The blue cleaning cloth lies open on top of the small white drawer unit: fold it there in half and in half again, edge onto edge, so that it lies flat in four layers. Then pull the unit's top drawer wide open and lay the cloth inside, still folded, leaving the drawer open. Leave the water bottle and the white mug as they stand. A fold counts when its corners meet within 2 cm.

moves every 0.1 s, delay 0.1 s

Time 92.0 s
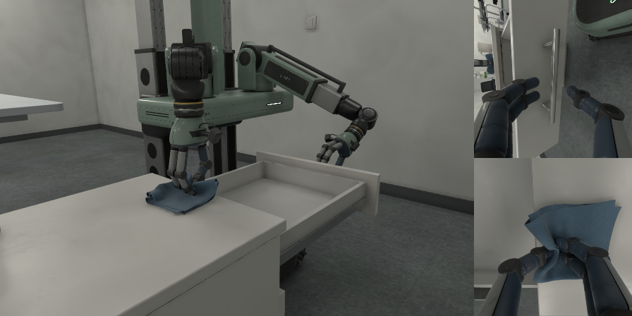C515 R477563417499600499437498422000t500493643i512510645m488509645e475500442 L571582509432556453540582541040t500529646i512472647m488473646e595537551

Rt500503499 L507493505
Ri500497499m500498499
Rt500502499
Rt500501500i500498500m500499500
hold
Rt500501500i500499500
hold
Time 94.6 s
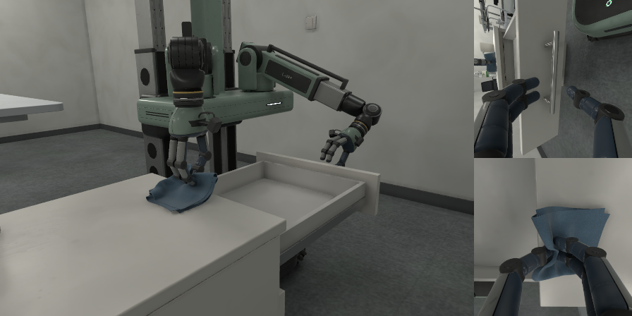C515 R477556417499600499437499422000t500494644i512508645m488507645e476495443 L575580511432556453540582541040t500529646i512472647m488473646e598535553

R508452510
R508459511
R507469509
R504481506
hold
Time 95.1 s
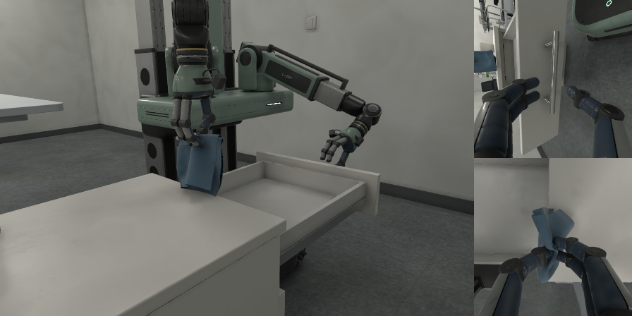C515 R480537420499600499438498422000t500494644i512507645m488507645e478480446 L575580511432556453540582541040t500529646i512472647m488473646e598535553

hold
hold
hold
hold
hold
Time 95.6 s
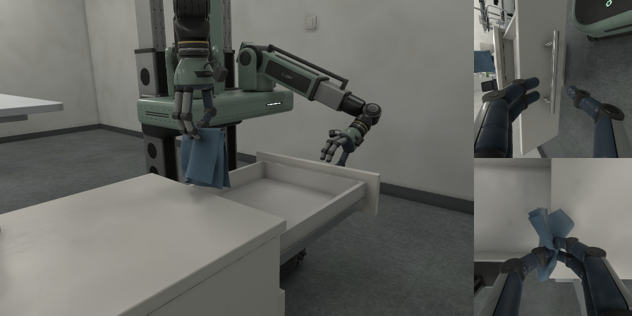C515 R481535421499600499437499422000t500494644i512507645m488507645e478478446 L575580511432556453540582541040t500529646i512472647m488473646e598535553

hold
hold
hold
hold
hold
